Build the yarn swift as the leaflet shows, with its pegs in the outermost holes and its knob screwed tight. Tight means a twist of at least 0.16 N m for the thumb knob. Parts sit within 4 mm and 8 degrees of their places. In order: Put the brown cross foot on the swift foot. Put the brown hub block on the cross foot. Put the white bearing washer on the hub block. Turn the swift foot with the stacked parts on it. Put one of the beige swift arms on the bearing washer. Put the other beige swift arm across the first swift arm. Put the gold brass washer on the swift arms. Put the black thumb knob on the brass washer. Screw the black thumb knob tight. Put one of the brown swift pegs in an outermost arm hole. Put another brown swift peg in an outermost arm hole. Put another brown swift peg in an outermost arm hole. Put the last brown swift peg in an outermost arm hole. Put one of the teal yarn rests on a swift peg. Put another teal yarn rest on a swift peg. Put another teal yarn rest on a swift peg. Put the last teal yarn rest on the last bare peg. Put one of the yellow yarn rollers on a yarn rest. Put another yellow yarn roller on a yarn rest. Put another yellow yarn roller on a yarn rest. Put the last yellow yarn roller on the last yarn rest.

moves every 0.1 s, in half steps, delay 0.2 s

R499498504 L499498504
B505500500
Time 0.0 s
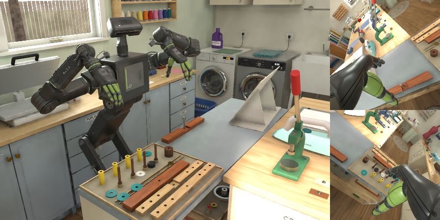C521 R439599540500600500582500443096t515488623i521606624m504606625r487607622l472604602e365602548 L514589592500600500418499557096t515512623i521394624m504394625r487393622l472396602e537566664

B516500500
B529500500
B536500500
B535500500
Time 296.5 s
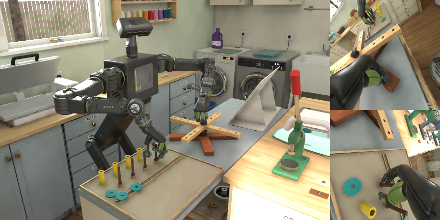C521 R485654515481596482598518495027t515527624i523571625m506568625r490540566l479539559e396597529 L543657609501600499542500591000t515430610i519465618m505460619r488451620l472447610e566601704

hold
hold
R500498502502500500500
R502496502504500497500
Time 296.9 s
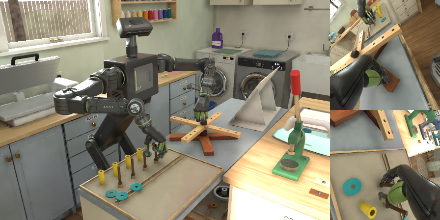C521 R485654515481596482598518495025t515527624i524567625m506567625r490540566l479539559e396597529 L543657609501600499542500591000t515430610i519465618m505460619r488451620l472447610e566601704

R502496502505500493500
R502494502507500491500
R502492502511500490500
R502492502512500488500
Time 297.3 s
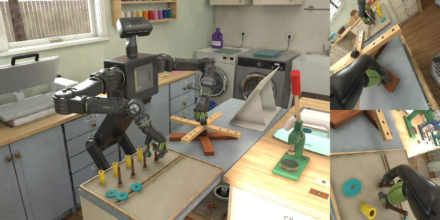C521 R485654515483597484599516496025t515527624i524567625m506567625r490540566l479539559e395597529 L543657609501600499542500591000t515430610i519465618m505460619r488451620l472447610e566601704

R502494500512500486500
R502492500512500486500
R502492500511500490500
R502494502509500493500
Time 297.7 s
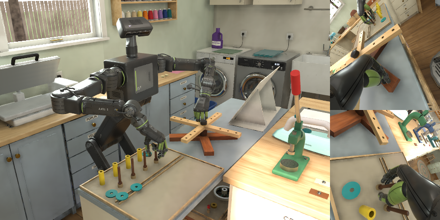C521 R486653515492599493600507497025t515527624i524567625m506567625r490540566l479539559e392596530 L543657609501600499542500591000t515430610i519465618m505460619r488451620l472447610e566601704

R502496502505500493500
hold
R501498504502500500500
hold
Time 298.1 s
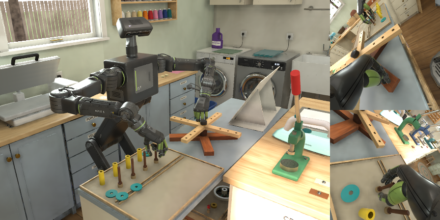C521 R487652515499600500600501497025t515527624i524567625m506567625r490540566l479539559e391596531 L543657609501600499542500591000t515430610i519465618m505460619r488451620l472447610e566601704

hold
R500496502
Rt500504500i500497500m500495500
hold
R500498502t500504500i500497500m500495500
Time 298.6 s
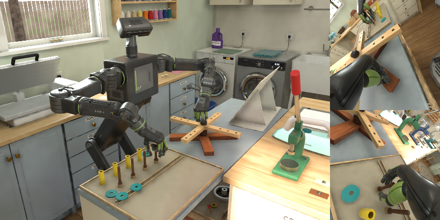C521 R487652515499600501600501497025t515527624i524567625m506567625r490540566l479539559e391596531 L543657609501600499542500591000t515430610i519465618m505460619r488451620l472447610e566601704

Rt500503500i500496500m500495500
Rt500503500m500495500
Rt500503500i500496500m500495500
Rt500504500i500496500
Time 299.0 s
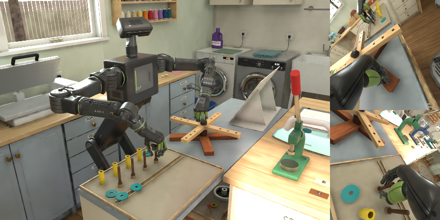C521 R487652515499600501600501497014t515532624i524562625m506560625r490540566l479539559e391596531 L543657609501600499542500591000t515430610i519465618m505460619r488451620l472447610e566601704

Rt500504500i500496500m500498500
Rt500504500i500496500
Rt500503499i500499500m500498499
Rt500503499i500499500m500497499r500500497l500501498
